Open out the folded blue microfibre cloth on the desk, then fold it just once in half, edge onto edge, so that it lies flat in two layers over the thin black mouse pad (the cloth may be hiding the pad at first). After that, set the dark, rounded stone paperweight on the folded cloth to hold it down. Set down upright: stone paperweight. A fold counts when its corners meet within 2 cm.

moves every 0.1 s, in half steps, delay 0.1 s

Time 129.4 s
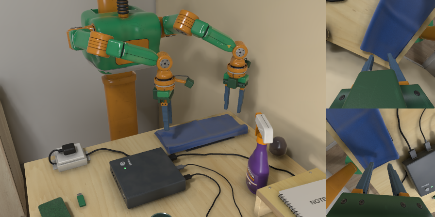C530 R503654490505600495475497403040e451578491 L564654514498600500413499550040e519571522

R512500484497536494500 L500502479500464500500
R510502483497536494500 L502502480499464502500
R511502485499536493503 L501500482499464502503
R511500485499536493500 L499500481499464502500
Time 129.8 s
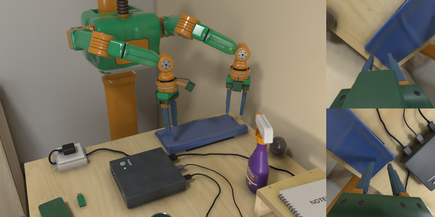C530 R507655486508599492448497414040e452579491 L564654509497600500403497524040e520575522

R510500483498536492500 L500500479499464502500
R510502483498536492500 L500502479499464502500
R511504485499536493500 L500504479498464499500
R512506484499534495500 L500506479498464499500
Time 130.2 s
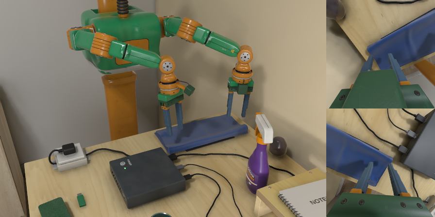C530 R510655482511599489426500432043e454580492 L565655504495600499400495496043e522578522

R511512481499534495500 L498512478499466502500
R513520482501534494500 L499520477500466500500
R511526485503528495500 L498528478500470500500
R506530490502520497500 L497532485500478500500
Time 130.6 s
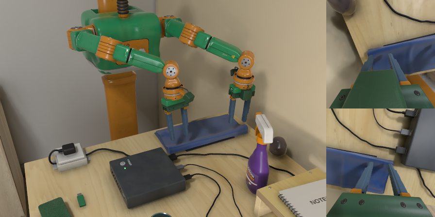C530 R513659478511599487411504454043e457583494 L565659499495600499405495469043e524582522

R503532495499512497500 L497532494498488499500
R499532497 L498532499
R497522501 L497524501
R497508501 L497510501
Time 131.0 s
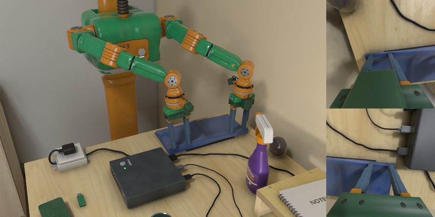C530 R514666476511598486408505461043e460590496 L565666497495600498408495462043e526588522

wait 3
R496500502
hold
R494500503
hold
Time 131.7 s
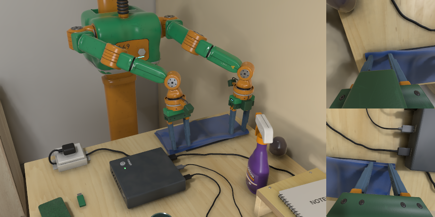C530 R514667476511598486408505461043e460590497 L565667497495600498408495462043e526588522

hold
hold
R496502502 L496502502
R496506502 L496506502
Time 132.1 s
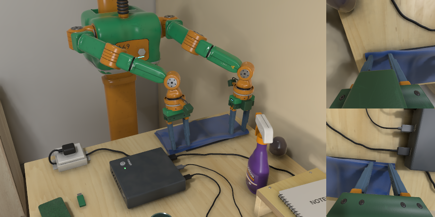C530 R514667476511598486408505461042e460590496 L565667497495600498408495462043e526588522

R497510501 L496510502
R497510501 L499510502
R496510502 L499510502
R498514503 L496510502
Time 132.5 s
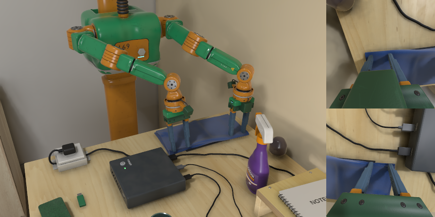C530 R514668476511598486408505461043e460591497 L565669497495600498408494462043e527590522

R497496501 L497496501
hold
R499500502
hold
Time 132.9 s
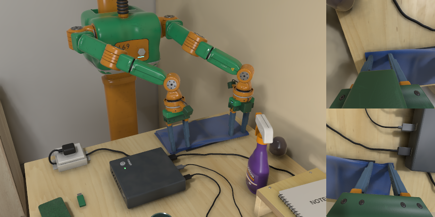C530 R514668476511598486408505461042e460591497 L565669497495600498408494462043e527590522

hold
hold
hold
R496506502
R496510502
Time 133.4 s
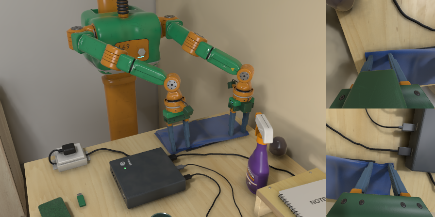C530 R514669476511598486408505461042e460591497 L565669497495600498408495462043e527590522

R496512502
R496514502
R497498501
hold
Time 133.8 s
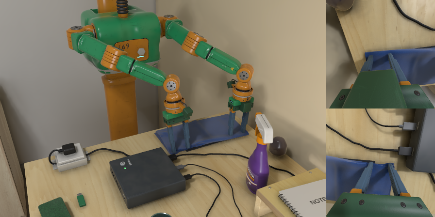C530 R514669477512598486408505461042e460593497 L565669497495600498408495462043e527590522

hold
hold
hold
hold
R498486503 L497484501
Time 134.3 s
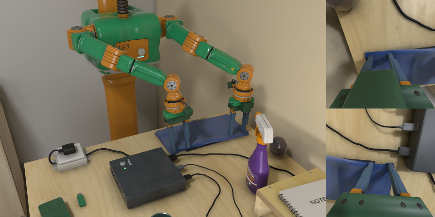C530 R514669476511598486408505461042e460592497 L565669497495600498408495462043e527590522

R498468503501502498500 L497468501
R496456502 L496458502
R495452504 L495454504
R495460504 L496460502500498500500
